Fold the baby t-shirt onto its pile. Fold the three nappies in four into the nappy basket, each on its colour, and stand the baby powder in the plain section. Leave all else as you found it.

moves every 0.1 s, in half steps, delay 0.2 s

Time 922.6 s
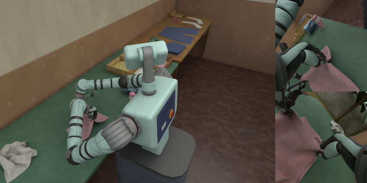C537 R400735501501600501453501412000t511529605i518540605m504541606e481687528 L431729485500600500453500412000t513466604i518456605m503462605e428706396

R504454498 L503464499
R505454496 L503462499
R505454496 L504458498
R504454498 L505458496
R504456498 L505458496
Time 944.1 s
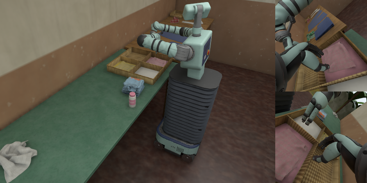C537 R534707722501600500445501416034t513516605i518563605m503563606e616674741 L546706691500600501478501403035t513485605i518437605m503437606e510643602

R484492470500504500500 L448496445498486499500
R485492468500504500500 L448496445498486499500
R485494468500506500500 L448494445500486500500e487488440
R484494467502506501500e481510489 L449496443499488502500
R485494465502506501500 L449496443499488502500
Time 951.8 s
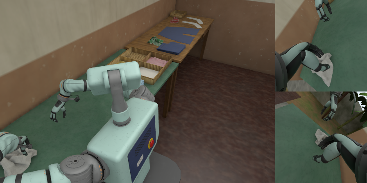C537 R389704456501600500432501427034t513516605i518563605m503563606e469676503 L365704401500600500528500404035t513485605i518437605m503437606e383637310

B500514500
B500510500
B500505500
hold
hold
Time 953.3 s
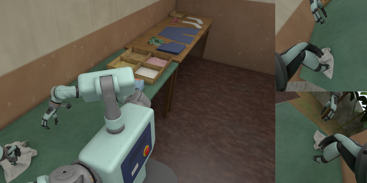C537 R379710447501600500432500427034t513516605i518563605m503563606e461679491 L356710392500600500514500401035t513485605i518437605m503437606e377642302

R472530495 L470534494501528503500
R471528497 L470534494499526502500
R471528497 L470534494500526500500
R472530495 L472534495502528501500
R475530495 L473532496501526503500
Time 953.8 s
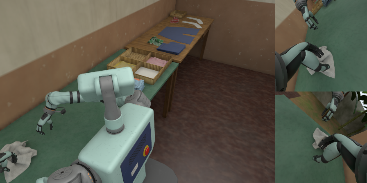C537 R371719446501600500432501426034t513516605i518563605m503563606e454682484 L347720391500600500487500401035t513485605i518437605m503437606e375654306

R479524498 L478526497499520502500
R487514498 L485516497499514502500
R494504498 L494506498
L500498500500502500500
L503496499
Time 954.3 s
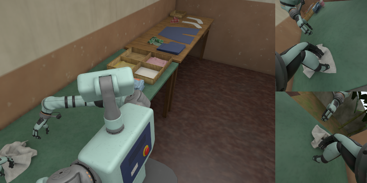C537 R363727445501600500432501426034t513516605i518563605m503563606e449684477 L340729390500600501467501406035t513485605i518437605m503437606e374664314

R504498501
L502498501
L499506504499504502500
L499514509499508502500
L499524512502514501500
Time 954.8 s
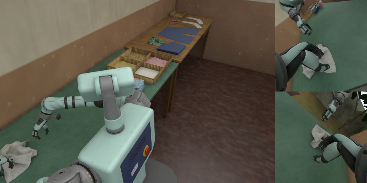C537 R363727445501600500432501426034t513516605i518563605m503563606e449684477 L340729390501600501466501406035t513485605i518437605m503437606e374664315

L498532513502516501500
L499536512499516502500
L500538510499516502500
L502538508499512502500
L501536506
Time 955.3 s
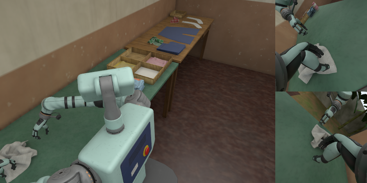C537 R363727445501600500432501426034t513516605i518563605m503563606e449684477 L338737393500600501454501411035t513485605i518437605m503437606e374671324

L501528503499502502500
L502518501
L503508499
hold
hold
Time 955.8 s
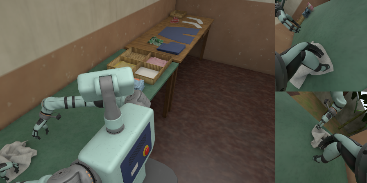C537 R363727445501600500432501426034t513516605i518563605m503563606e449684477 L338747394500600500449500414035t513485605i518437605m503437606e376677332

hold
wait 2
L503498499
L503500499
L504502498
L506502499
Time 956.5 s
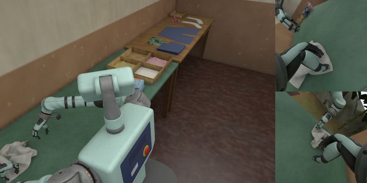C537 R363727445501600500432501426034t513516605i518563605m503563606e449684477 L338748394500600500449500414035t513485605i518437605m503437606e376677332

L504502501
L503500499
L503502499m500499500
hold
hold
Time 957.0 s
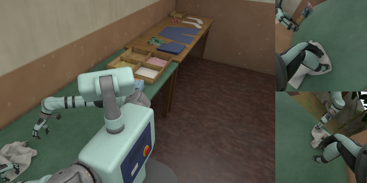C537 R363727445501600500432501426034t513516605i518563605m503563606e449684477 L338749394500600500449500414035t513485605i518437605m504438605e377678333

Li500499500
Lm500498500
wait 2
Lt500499500
Lt500495500i500503501m500504501
Lt500494500i500504501
Li500504500m500505500
Lt500495500i500507500m500506500
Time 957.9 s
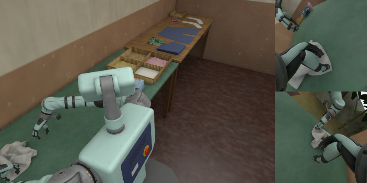C537 R363727445501600500432501426034t513516605i518563605m503563606e449684477 L338749394500600500449500414035t513485605i518437605m504437605e377678333

Lt500495500i500507500m500506500
Li500506500m500505500
Lt500495500i500507500m500506500
Lt500496500i500507500m500506500
Lt500495500i500507500m500506500
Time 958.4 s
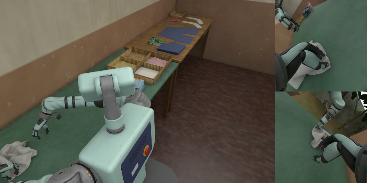C537 R363727445501600500432501426034t513516605i518563605m503563606e449684477 L338749394500600501449500414020t513477605i518444606m504445606e377679334

L502502497t500495500i500508500m500506500
Lt500495499i500508499m500506499
Lt499495500i500508499m500506500
Lt500495500i500508498m500506500
Lt500495500i500507498m500505500
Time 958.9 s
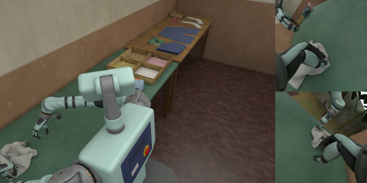C537 R363727445501600500432501426034t513516605i518563605m503563606e449684477 L338749394500600501449500414005t513471605i518453606m504453606e377678334

Lt500493500m500505500
Lt500494498i499505498m500501499
Lt501489496i498509497m500503498
L502502497t501486495i498511496m500505497
hold
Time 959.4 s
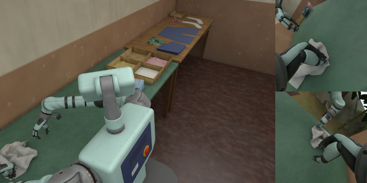C537 R363727445501600500432501426034t513516605i518563605m503563606e449684477 L338749394499600500449500414000t513468606i519456606m504459606e377678333

hold
hold
hold
hold
hold
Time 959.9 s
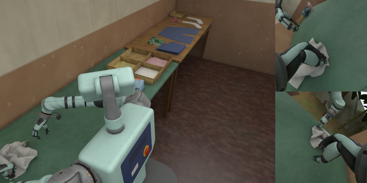C537 R363727445501600500432501426034t513516605i518563605m503563606e449684477 L338749394499600500449500414000t513468605i518458606m503459605e377678333

L505486496
L506474492501496498500t502479492i498514494m501507497e499498477
L508468488503490499500t504470485i497519490m502510494e498496460
L512468482502482501500t504468484i497521489m502511494
L522472474500478500500t505468483
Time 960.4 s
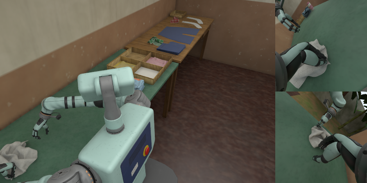C537 R363727445501600500432501426034t513516605i518563605m503563606e449684477 L338747393500600500450500413000t512468605i518459605m503460606e376678330

L533478469501476498500
L541482465501474498500i497520489
L544484464501474498500
L546488464501474498500
L548490465498474499500
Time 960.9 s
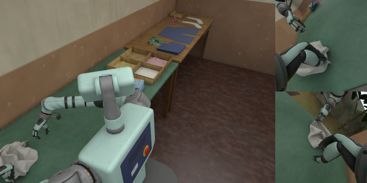C537 R363727445501600500432501426034t513516605i518563605m503563606e449684477 L344740386499600501469501405000t512467605i518460605m503460605e377672310

L548492469498476499500t505469484
L545496473501478498500
L544498474501478498500
L546498476500478500500e510472471
L547500477500480500500e510474475
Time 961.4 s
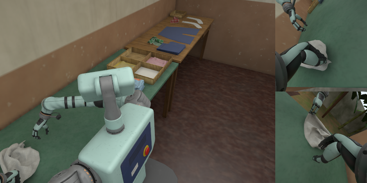C537 R363727445501600500432501426034t513516605i518563605m503563606e449684477 L356739378499600501493501400000t512466605i518460605m503460605e382665294

L547502477500480500500
L549504478498478499500
L548506479499480497500
L540504484501484498500
L528504490500490500500
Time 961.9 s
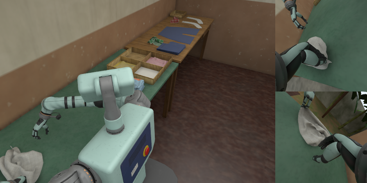C537 R363727445501600500432501426034t513516605i518563605m503563606e449684477 L369740371499600500513500401000t512466605i518460605m503460605e386660285

L514502497500494500500
hold
hold
hold
L503496499
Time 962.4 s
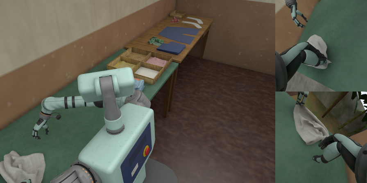C537 R363727445501600500432501426034t513516605i518563605m503563606e449684477 L374741369500600501522501402000t512466605i518460605m503461605e389662281

R503498499500498500500
R502502494500494500500
R502508487499488502500
R503514478499480502500
R504518473500474500500
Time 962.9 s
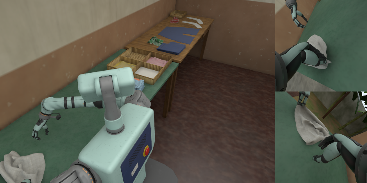C537 R363728444501600500435501424034t513516605i518563605m503563606e448685476 L374741369500600501522501402000t512466605i518460605m503461605e389662281

R503522471502472501500
R502522472502474501500
R503516478500480500500
R503510485500486500500
hold
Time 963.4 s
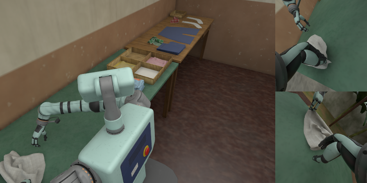C537 R363734437500600500454500411034t513516605i518563605m503563606e444686469 L374741369500600501522501402000t512466605i518460605m503461605e389662281

R504498498500498500500
hold
hold
R500500493500496500500t500501500i500499500
R496504481500492500500
R495508475500488500500
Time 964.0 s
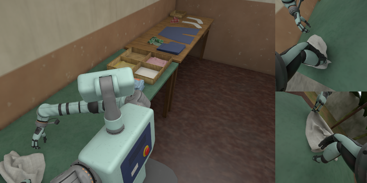C537 R363736435501600500459500409034t513516605i518563605m503563606e443686466 L374741369500600501522501402000t512466605i518460605m503461605e389662281

R494512474502486501500
R496518478502486501500
R500522483500488500500
R501526488499490502500
R502528494
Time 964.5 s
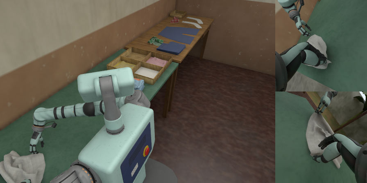C537 R361740429501600501469501405033t513517605i518562605m503563606e438684457 L374741368500600501522501402000t512466605i518460605m503461605e389662281

R502524497500496500500e473468443
R504516498e471458436
R506504499e484474460
R507498500502500501500e496492485
Re501498498
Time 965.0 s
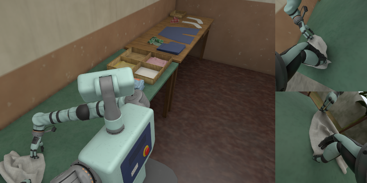C537 R360747427501600499475500403033t513517605i518562605m503563606e432678443 L374741369500600501522501402000t512466605i518460605m503461605e389662281

hold
hold
hold
hold
R508498498
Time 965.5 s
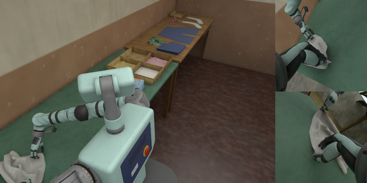C537 R360748427500600500475500403033t513517605i518562605m503563606e431677441 L374741369500600501522501402000t512466605i518460605m503461605e389662281

R508500498
R508500498
R509498501
hold
hold
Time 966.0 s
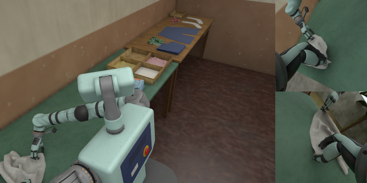C537 R361748427500600500475500403033t513517605i518562605m503563606e431677441 L374741369500600501522501402000t512466605i518460605m503461605e389661281

hold
Rt500503500i500497500m500496500
R507496500t500505500i500495500m500494500
R507500500t500505500
R508500498t500505500i500495500m500494499
Rt500505500i500495500m500494499
R507498500i500495500m500494500
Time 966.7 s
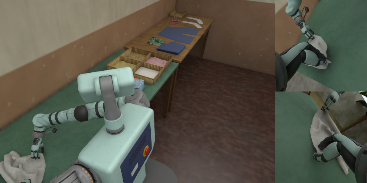C537 R361749427500600500475500403025t513520605i518558605m503558606e431677441 L374741369500600501522501402000t512466605i518460605m503461605e389661281

Rt500504500i500495500m500495500
Rt500505500i500495500m500495500
Rt500505500i500495500m500495500
Rt500506500i500495500m500495500
Rt500506500i500494500m500495500
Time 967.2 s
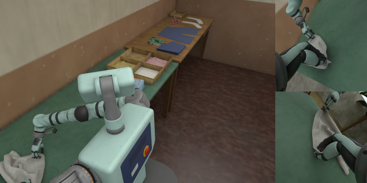C537 R361749426500600500475500403013t513525605i518552605m503550605e431677441 L374741368500600501522501402000t512466605i518460605m503461605e389662281

Rt500507500i500494500m500494500
R507498500t500508499i500493499m500494499
Rt500509499i500493499m500494500
Rt500510499i500493498m500495500
Rt500508499i500496499m500497500
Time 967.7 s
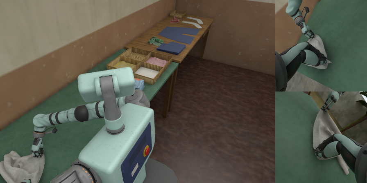C537 R361749427500600500475500403001t513530606i518545606m503543606e431677441 L374741369500600501522501402000t512466605i518460605m503461605e389662282

Rt500511497i499495498m500496498
Rt501518495i498492497m501494497
Rt501519494i498490496m501493497
hold
hold
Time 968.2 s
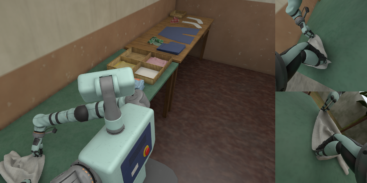C537 R361749426500600500475500403000t512532606i518542606m503541606e431677441 L374741368500600501522501402000t512466605i518460605m503461605e389662282

hold
R503486502500502500500t503525491i499485494m501491496e519528550 L502484501499500502500
R506472502501504498500t504535484i498479489m501488493e530540576 L502470501
R513456502500506500500t505537482i497478488m501487492e531528575 L501458506499504502500
R516442501500508500500i497478488 L504448508500506500500
R519442501500510500500 L502448508500506500500
R518444502498514499500 L502452508500510500500
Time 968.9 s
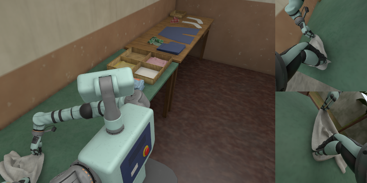C537 R361744427501600501472501404000t512534606i518541605m504541607e436683454 L374736369499600500521501402000t512466605i518460605m503461605e389658281

R519446508497514501500 L502454511500510500500
R521446512497514501500 L503452514500510500500
R525448512498514499500 L504452515498510499500
R529448515500512500500 L504452515498510499500
R530446516500512500500 L504452512500510500500
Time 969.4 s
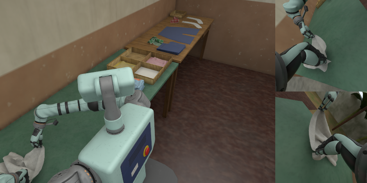C537 R366729428501600501460501408000t512535606i518540605m503540607e443683469 L374723371499600501513501401000t512466605i518460605m503460605e388650281

R530446516498514499500 L504454512502510501500
R531450519498514499500 L504456515500510500500
R534452521498514499500 L504454515500510500500
R534450521498514499500 L505454518500512500500
R532450520500512500500 L506452519500510500500
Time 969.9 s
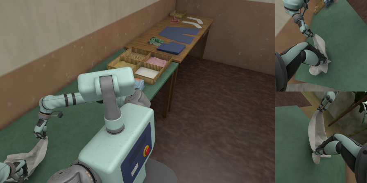C537 R373715433500600501449501414000t512535606i518540605m503540606e450678481 L374711375499600500503500400000t512466605i518460605m503460605e387645283

R531450519500512500500e522482527 L506452516500510500500
R531450519498514499500 L504452515500510500500
R529450515499512497500 L504452515500510500500
R528448512501512498500 L504454515500510500500
R528448509500512500500 L506454516500510500500
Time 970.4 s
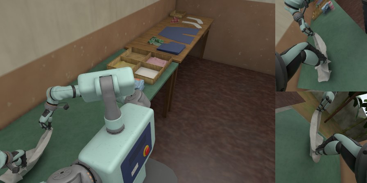C537 R381702438500600500438500422000t512535606i518540605m503540606e457672491 L375698380499600500493500400000t512466605i518460605m503460605e386641285

R529450510498510499500 L507454515500510500500
R530448513498510499500 L507452515500510500500t505469484
R530446513500510500500 L508452517500510500500
R530448513500512500500 L508452517500510500500
R531448511500512500500 L507452515500510500500
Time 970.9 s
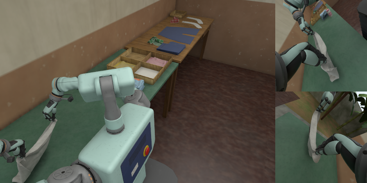C537 R389689441501600500430501429000t512535606i518540605m503540606e463663497 L376686384500600500484500401000t512466605i518460605m503460606e384638289

R531448511500510500500 L507452515500510500500e493482522
R528448512498510499500 L504454515500510500500
R528450512499510497500 L506454516502510501500
R531450511501510498500 L507452515502510501500
R532450510500512500500 L507452515500510500500
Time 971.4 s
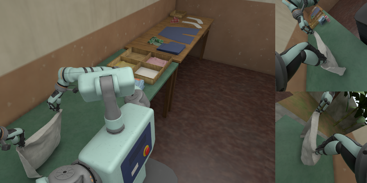C537 R396675445501600500422500437000t513535606i518540605m503540606e469653502 L377674388500600500474500403000t511465605i518460605m502460606e382634294

R535448509500512500500 L509452518500510500500
R532448510500510500500 L506450519500510500500
R529450508500510500500t504535482 L506452516500510500500
R523460506500508500500 L505462513500508500500
R517472504500506500500 L504474508500506500500
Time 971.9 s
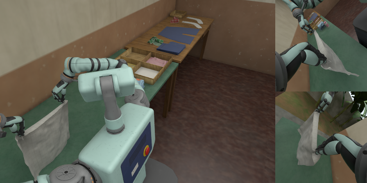C537 R405662448501600500416501445000t513535606i518540605m503540606e477642504 L379661393500600501465501406000t511465605i518461605m502460606e380630301

R509486501 L502486504
R504494501
L501496498
hold
hold
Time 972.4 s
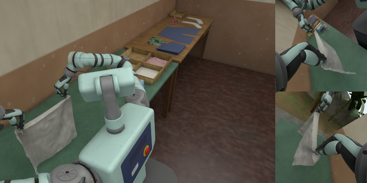C537 R408656449501600500414500449000t513535606i518540605m503540606e480638505 L379655395500600501461500408000t511465605i518461605m502460606e379628304

hold
hold
hold
hold
hold
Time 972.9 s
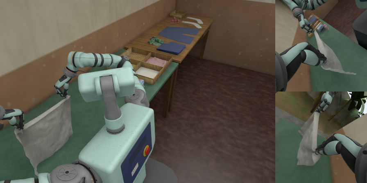C537 R408656449501600500414501449000t513535606i518541605m503540606e480638505 L379655395500600501461501408000t511465605i518461605m502460606e379628304

hold
hold
hold
hold
hold
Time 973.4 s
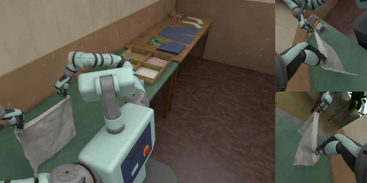C537 R408656449501600500414501449000t513535606i518541605m503540606e480638505 L379655395500600501461501408000t511465605i518461605m502460606e379628304

hold
hold
hold
hold
hold
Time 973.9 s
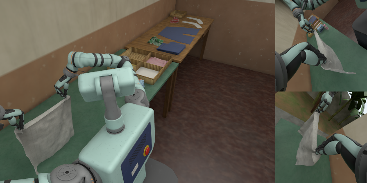C537 R408656449501600500414501449000t513535606i518541605m503540606e480638505 L379655395500600501461501408000t511465605i518461605m502460606e379628304

hold
hold
B500498500
B500490500
B499477500
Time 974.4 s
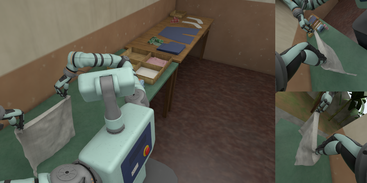C537 R408656449501600500414501449000t513535606i518541605m503540606e480638505 L379655395500600501461501408000t511465605i518461605m502460606e379628304

L507496507499500502500 B499465499
B498454499
L511496512 B498445499
B498440499
B498439498
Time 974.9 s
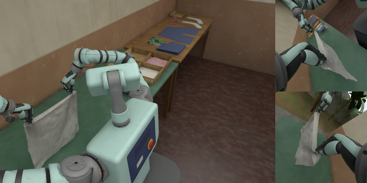C537 R415656461501600500414501449000t513535606i518541605m503540606e489638518 L386655407500600501461501408000t511465605i518461605m502460606e386628318

B498441498
B498445499
B498453499
B499463499
R500496490501500498500 B499475499
